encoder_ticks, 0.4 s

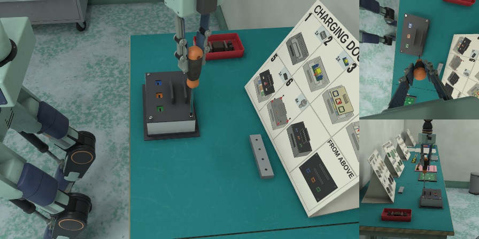R joints 43 28 39 95 -20 64 -116, 512 -118 234, 0 -1 -100, 88 47 0, 31. Torso joints 357. Base. Camera 435 -707 687, 6 67 -74, 100 -8 0
2536,2362,2496,3133,1823,2776,731,31,357,0,0,2048

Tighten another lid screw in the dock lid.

2432,2340,2355,3129,1897,2759,1295,0,356,0,0,2048
